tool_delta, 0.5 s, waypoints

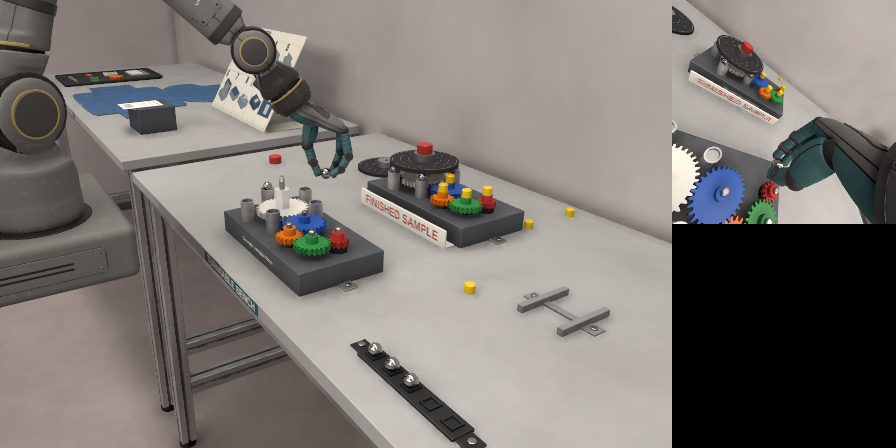R -15 301 920, 0 100 0, 99 0 11, 11, tips 12 26 104, 18 49 106, 3 50 105. Base. Camera 457, 0 40 92, 100 0 0

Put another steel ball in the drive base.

R614479518500500497489t501510497i499492497m500498499 B500500500
